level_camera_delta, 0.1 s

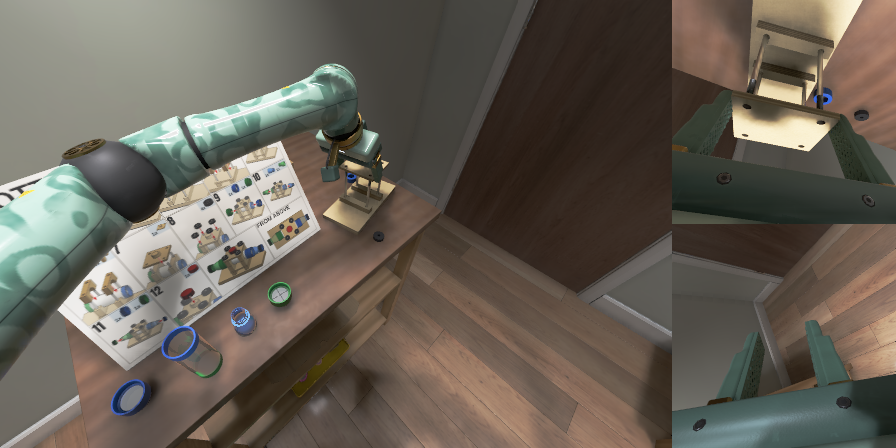R 576 277 173, 25 64 73, 38 63 -68, 38. L 50 333 466, 27 88 39, -83 1 55, 85. Base. Head 3 48. Camera 1220, 0 74 67, 100 0 0

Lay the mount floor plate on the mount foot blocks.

L500506500500500500490 B500500500
